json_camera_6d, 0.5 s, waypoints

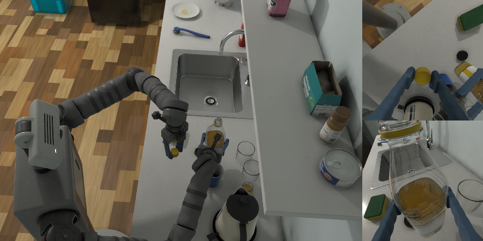R 150 86 1462, 24 -35 90, 96 25 -16, 88. L -27 124 1330, -3 63 77, 74 -50 44, 35. Camera 1338, 3 -63 -78
{"right": {"position": [0.150, 0.086, 1.462], "rotation": [0.169, -0.903, -0.395, 0.955, 0.249, -0.160], "gripper": 0.088}, "left": {"position": [-0.027, 0.124, 1.330], "rotation": [-0.669, -0.587, 0.455, 0.742, -0.504, 0.442], "gripper": 0.035}}

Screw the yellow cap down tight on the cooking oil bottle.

{"right": {"position": [0.046, 0.122, 1.438], "rotation": [-0.010, -0.919, -0.394, 0.997, -0.041, 0.071], "gripper": 0.078}, "left": {"position": [0.023, 0.024, 1.276], "rotation": [-0.926, -0.310, 0.216, 0.377, -0.715, 0.589], "gripper": 0.026}}
